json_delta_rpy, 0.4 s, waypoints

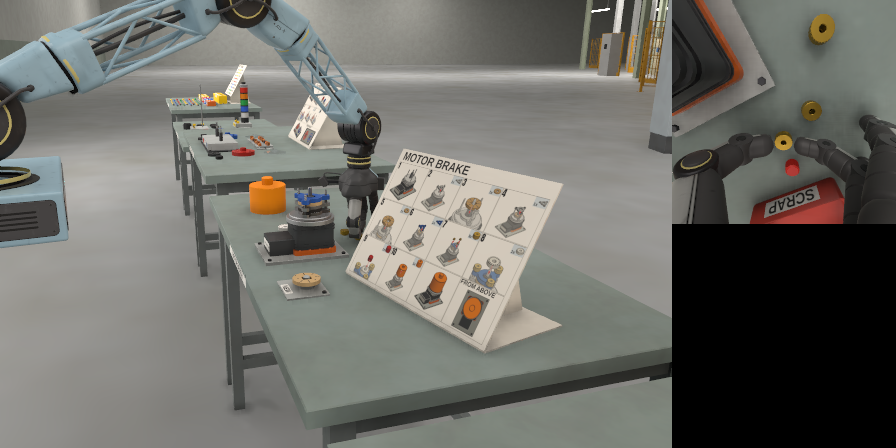R 851 214 15, 0 0 -100, 60 80 0, 24, tips 0 -25 158, 30 104 171, 0 23 161, -30 110 168. Base. Camera 186 -1097 472, 40 87 -28, 91 -42 0

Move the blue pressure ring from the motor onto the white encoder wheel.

{"arm": {"position": {"x": -1.5, "y": -0.5, "z": 22.0}, "rotation": {"roll": -0.3, "pitch": 0.1, "yaw": 0.0}, "grip": 0.17, "thumb": {"thumb_x": 0.0, "thumb_y": -1.3, "thumb_z": 0.0}, "index": {"index_x": 0.0, "index_y": 20.0, "index_z": -14.0}, "middle": {"middle_x": 0.0, "middle_y": 1.0, "middle_z": 0.3}, "ring": {"ring_x": 0.0, "ring_y": 13.0, "ring_z": -10.0}}, "base": {"forward": -0.1, "left": 0.0, "turn_left": 0.0}}
